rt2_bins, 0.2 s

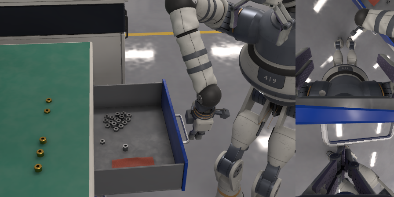R 321 -126 55, -23 -24 -94, -67 -67 33, 0. L 305 4 458, 0 0 -100, 0 -100 0, 120. Camera 1182 328 902, -64 -49 -59, -62 79 2

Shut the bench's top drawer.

0 147 109 128 123 118 131 255 128 128 128 128 128 128 0
